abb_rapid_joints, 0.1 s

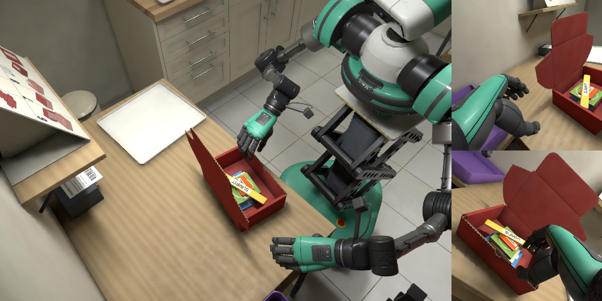R joints 42 33 -44 127 17 -83 42, 496 -50 938, 25 6 -97, 93 25 26, 38, tips 15 22 124, 21 74 126, 4 75 125, -12 75 122, -27 76 109. L joints 48 41 -11 83 82 -75 -6, 604 255 992, -1 -53 -85, -91 36 -21, 61, tips 15 -10 125, 21 -86 126, 4 -86 125, -12 -86 121, -28 -88 109. Torso joints 234. Base. Camera 887 446 1785, -30 -52 -80, -85 53 -3
T_ROB_R: MoveAbsJ [42.0,32.5,-43.9,127.2,16.8,-82.8,42.4], vmax, fine, tool0;
T_ROB_R: g_MoveTo 38.0;
T_ROB_R: Set_thumb [14.9,21.8,124.3];
T_ROB_R: Set_index [20.9,74.5,125.6];
T_ROB_R: Set_middle [4.0,75.2,125.4];
T_ROB_R: Set_ring [-12.2,74.9,121.6];
T_ROB_R: Set_little [-27.2,75.7,109.2];
T_ROB_L: MoveAbsJ [47.5,40.7,-10.8,83.0,82.2,-74.7,-5.8], vmax, fine, tool0;
T_ROB_L: g_MoveTo 61.3;
T_ROB_L: Set_thumb [15.1,-10.0,124.6];
T_ROB_L: Set_index [20.7,-86.3,125.7];
T_ROB_L: Set_middle [4.0,-86.4,125.3];
T_ROB_L: Set_ring [-12.1,-86.4,121.1];
T_ROB_L: Set_little [-27.5,-88.1,109.0];
Set_torso [233.7];
Set_base [0.0,0.0,0.0];

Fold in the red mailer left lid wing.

T_ROB_R: MoveAbsJ [40.1,32.7,-44.9,126.3,14.2,-80.4,43.2], vmax, fine, tool0;
T_ROB_R: g_MoveTo 34.9;
T_ROB_R: Set_thumb [14.9,21.3,124.3];
T_ROB_R: Set_index [20.9,71.1,125.6];
T_ROB_R: Set_middle [4.0,72.8,124.9];
T_ROB_R: Set_ring [-12.2,71.4,121.6];
T_ROB_R: Set_little [-27.4,73.0,109.4];
T_ROB_L: MoveAbsJ [54.1,35.7,-13.1,71.7,79.9,-72.6,-1.3], vmax, fine, tool0;
T_ROB_L: g_MoveTo 62.8;
T_ROB_L: Set_thumb [15.0,-7.6,124.5];
T_ROB_L: Set_index [20.7,-86.0,125.7];
T_ROB_L: Set_middle [4.0,-85.7,125.4];
T_ROB_L: Set_ring [-12.1,-86.2,121.1];
